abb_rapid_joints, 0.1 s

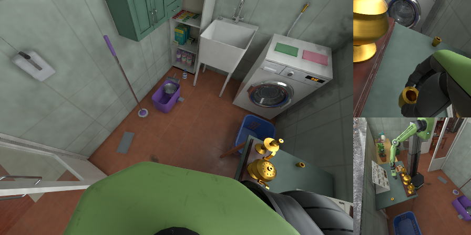R joints -41 47 53 18 78, 118 -583 116, 8 12 -99, 83 -56 0, 24, tips 15 27 124, 24 66 125, 6 66 125, -10 43 56. Torso joints 896. Base. Camera 114 11 932, 47 9 -88, 18 -98 0
MoveAbsJ [-41.2,46.9,52.9,17.5,77.6], vmax, fine, tool0;
g_MoveTo 23.7;
Set_thumb [14.8,27.2,124.2];
Set_index [23.8,66.3,125.4];
Set_middle [5.6,65.5,125.3];
Set_ring [-9.9,43.2,55.9];
Set_torso [895.7];
Set_base [0.0,0.0,0.0];

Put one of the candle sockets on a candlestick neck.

MoveAbsJ [-44.6,50.7,57.0,18.2,78.0], vmax, fine, tool0;
g_MoveTo 8.8;
Set_thumb [18.7,57.1,113.1];
Set_index [21.5,50.2,120.3];
Set_middle [5.4,51.8,119.5];
Set_ring [-9.9,42.6,55.7];
